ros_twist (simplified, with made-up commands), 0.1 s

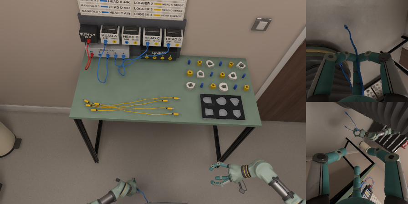R 391 -244 800, 0 77 -64, 0 64 77, 59, tips 0 -38 147, 33 19 147, -32 19 147. L 409 171 405, 25 -29 -92, 97 2 26, 0, tips 0 9 133, 7 -5 133, -4 -3 133. Base. Camera 46 122 2035, 53 -3 -85, 3 -100 5

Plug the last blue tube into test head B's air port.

right_twist: {linear: {x: 0.002, y: 0.001, z: 0.102}, angular: {x: 0.00, y: 0.00, z: 0.00}}
right_gripper: {position: 0.059}
right_thumb: {thumb_x: 0.000, thumb_y: 0.000, thumb_z: 0.000}
right_index: {index_x: 0.000, index_y: 0.000, index_z: 0.000}
right_middle: {middle_x: 0.000, middle_y: 0.000, middle_z: 0.000}
left_twist: {linear: {x: 0.000, y: -0.002, z: 0.108}, angular: {x: 0.00, y: 0.00, z: 0.00}}
left_gripper: {position: 0.000}
left_thumb: {thumb_x: 0.000, thumb_y: 0.000, thumb_z: 0.000}
left_index: {index_x: 0.000, index_y: 0.000, index_z: 0.000}
left_middle: {middle_x: 0.000, middle_y: 0.000, middle_z: 0.000}
cmd_vel: {linear: {x: 0.000, y: 0.000}, angular: {z: 0.00}}
